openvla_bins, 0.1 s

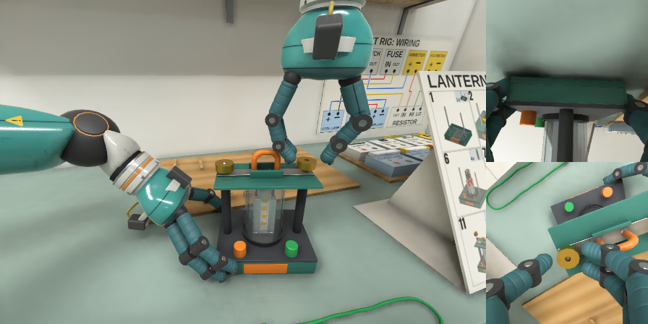R 87 -15 254, 0 91 41, -96 -12 26, 30, tips 0 -24 145, 12 23 147, -12 23 147. L -29 118 315, 72 63 29, 0 -41 91, 103, tips 0 61 146, 12 -60 147, -12 -59 147. Base. Head -16 24. Camera 1079, 0 -91 -41

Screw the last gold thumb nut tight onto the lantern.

128 128 128 127 86 110 60 128 128 128 128 128 128 128 128 128 128 128 128 128 128 128 178 128 128 128 128 128 128 128 128 128 128 128 128 128 128
